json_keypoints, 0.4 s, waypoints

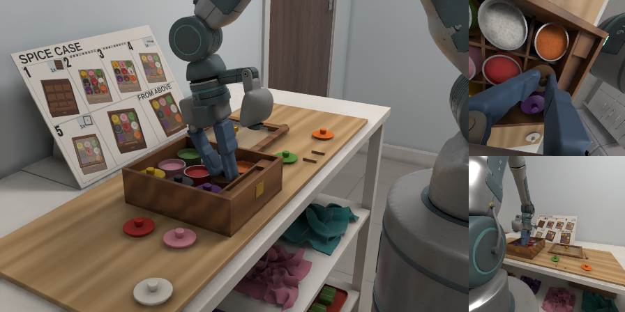R 395 229 878, -26 -5 -97, -94 -22 26, 14. Base. Camera -175 806 1270, 63 -66 -41, -72 -69 0
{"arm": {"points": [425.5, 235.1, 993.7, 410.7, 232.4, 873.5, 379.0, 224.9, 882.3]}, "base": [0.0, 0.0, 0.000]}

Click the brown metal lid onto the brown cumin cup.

{"arm": {"points": [423.8, 233.9, 1012.4, 407.1, 230.2, 892.8, 380.7, 224.1, 900.0]}, "base": [0.2, -0.4, 0.000]}
